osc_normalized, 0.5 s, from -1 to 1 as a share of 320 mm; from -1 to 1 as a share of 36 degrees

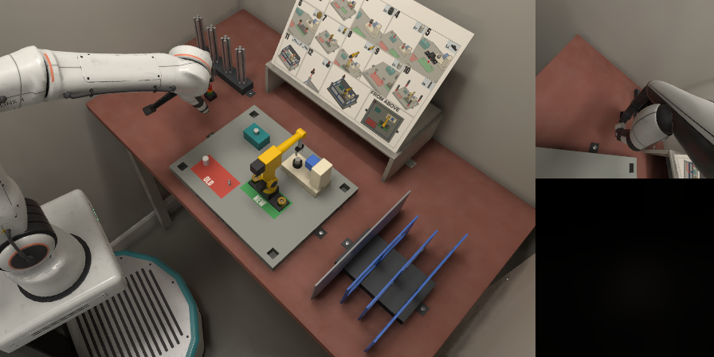R 553 175 86, 27 -1 -96, 10 100 1, 1, tips 21 49 176, 23 80 178, 9 64 90, -14 60 80, -31 60 72. Base. Camera 288 -578 956, 28 45 -85, 85 -53 0

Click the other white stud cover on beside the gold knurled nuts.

[-0.089, -0.426, 0.047, 0.001, -0.007, -0.494, 1.00, 0.000, 0.000, 0.000, 0.000, 0.000, 0.000, 0.000, 0.000, 0.000, 0.000, 0.000, 0.000, 0.000, 0.000, 0.000, 0.000, 0.000, 0.000]
